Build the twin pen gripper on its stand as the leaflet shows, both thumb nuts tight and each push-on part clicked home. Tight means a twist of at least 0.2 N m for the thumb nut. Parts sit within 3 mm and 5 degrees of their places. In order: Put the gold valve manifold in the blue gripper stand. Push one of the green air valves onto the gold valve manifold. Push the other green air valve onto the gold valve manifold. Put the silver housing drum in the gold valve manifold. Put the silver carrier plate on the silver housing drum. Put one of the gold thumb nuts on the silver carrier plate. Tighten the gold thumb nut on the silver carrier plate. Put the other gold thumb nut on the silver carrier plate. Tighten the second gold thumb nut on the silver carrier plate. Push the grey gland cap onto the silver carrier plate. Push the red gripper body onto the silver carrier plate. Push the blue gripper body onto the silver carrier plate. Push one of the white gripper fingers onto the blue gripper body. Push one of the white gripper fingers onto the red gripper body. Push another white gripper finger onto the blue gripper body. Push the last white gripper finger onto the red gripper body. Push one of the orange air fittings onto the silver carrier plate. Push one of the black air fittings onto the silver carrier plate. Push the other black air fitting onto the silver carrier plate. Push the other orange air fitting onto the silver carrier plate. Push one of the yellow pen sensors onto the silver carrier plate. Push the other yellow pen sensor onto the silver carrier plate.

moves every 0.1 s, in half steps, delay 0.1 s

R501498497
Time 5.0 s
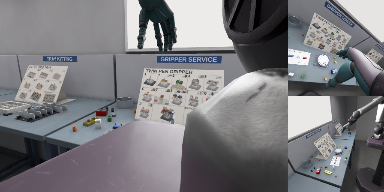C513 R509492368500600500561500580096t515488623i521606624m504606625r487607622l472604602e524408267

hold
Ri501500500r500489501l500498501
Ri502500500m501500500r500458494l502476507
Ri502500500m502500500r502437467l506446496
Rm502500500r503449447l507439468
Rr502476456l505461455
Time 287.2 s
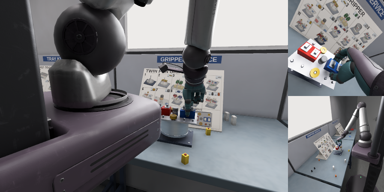C513 R546550392500600500534500594041t515518624i524574625m506575625r490541562l478540556e530423320

Rr500500502
Rr500500502
Rr500500502l501500502
R499496498r500499501
R499480498
R502460499
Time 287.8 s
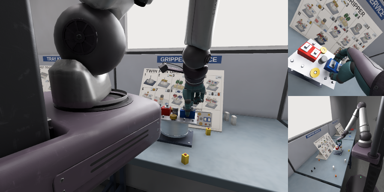C513 R546550392500600500534500594041t515519624i524574625m506575625r490541566l479539559e530423320

R512436497502508504500
R530426494503516507500t500504500i500495500m500496500
R571442487506532513500
R608472484510544518500t500504500i500495500m500496500
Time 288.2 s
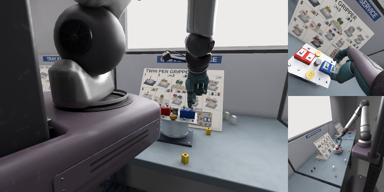C513 R549540391498600501540500592037t515520624i524572625m506573625r490540566l479539559e524419315

R635504486514556522500t500504500i500497500m500496500
R644524491517562523500i500498500
R639532505518568523500t500501500m500500501
R631532526521568519500t500506499i500496499m500498499r500500499l500500499
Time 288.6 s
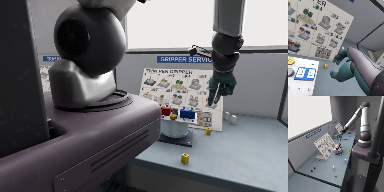C513 R571540390487598512567500574028t515525624i524568625m506568625r490540566l479539559e529423311

R621528548524570516500t500502500i500499500m500499500r499500500l500499500
R611524566525570513500t500508498i500496499m500495498r500500498l500500499
R601522583526570510500t500501500i500500501m500499500r500500501l500500501
R593522595527568508500t500498501i500502501m500501501
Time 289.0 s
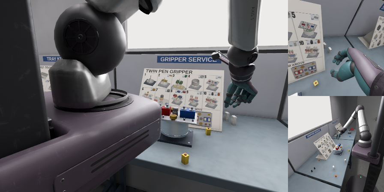C513 R590545397484594529589501546023t515528624i524565625m506567625r490540565l479539559e539430321

R586530598528566503500
R578542595527562502500i500502500
R560558579522552499500
R542566558516542497500
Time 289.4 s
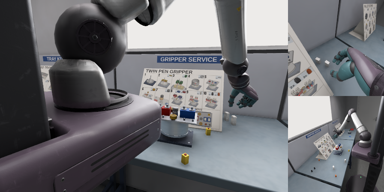C513 R608551415497587550600501505026t515527625i524567626m506567625r490540566l479539560e542438343

R522564532512530497500
R511552515507520497500
R502532504
R499514503
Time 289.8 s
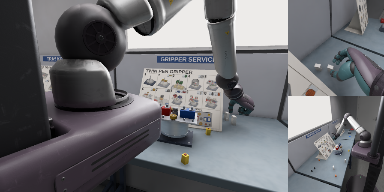C513 R613561421507583555599500487026t515526625i524568626m506567626r490540566l479539560e545448356

R497504499502502499500
hold
hold
hold
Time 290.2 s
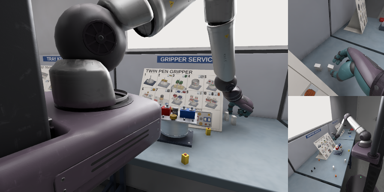C513 R613563422508583556599500486026t515526625i524568626m506567626r490540566l479539560e546450356

R505500511
R509506520
R511518526
R508534518500502500500
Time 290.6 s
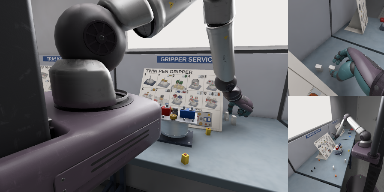C513 R614563424508583556599500486026t515526625i524568626m506567626r490540566l479539560e545451358

R504542509
R502546504
R500540500
R499536498t500506500i500494500m500495500
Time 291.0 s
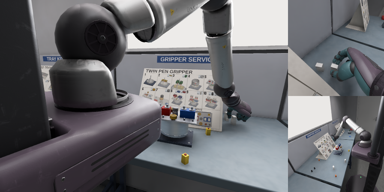C513 R615571426508583555599500485026t515526625i524568626m506567626r490540566l479539560e547457361

R499524498
R499518498t500506500i500494500m500494500
Rt500505500i500494500m500494500
Rt500505500i500494500m500494500
